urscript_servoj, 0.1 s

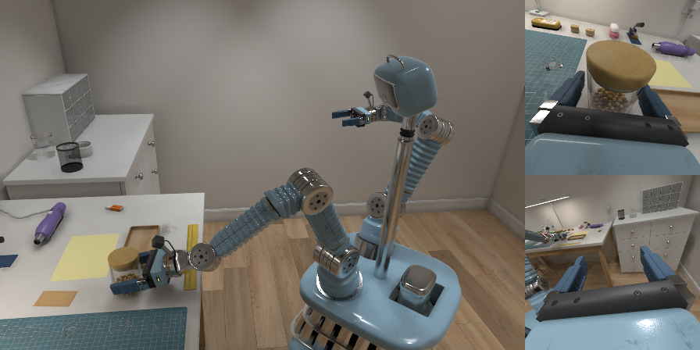R joints 19 -23 -17 112 64 86 79, 353 -300 216, 59 80 -7, 80 -59 1, 94. L joints 79 4 15 101 118 25 43, 388 761 48, 75 62 -25, 64 -77 0, 94. Torso joints 252. Camera -384 1166 738, 55 -71 -44, -78 -62 2
servoj([0.3264, -0.3981, -0.2966, 1.9479, 1.1088, 1.4970, 1.3781]) # right
rq_move(0) # right
servoj([1.3702, 0.0648, 0.2565, 1.7567, 2.0616, 0.4415, 0.7430]) # left
rq_move(0) # left
set_torso([0.252])

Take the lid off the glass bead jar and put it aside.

servoj([1.3575, 0.0930, 0.2615, 1.7251, 2.0755, 0.4238, 0.7253]) # left
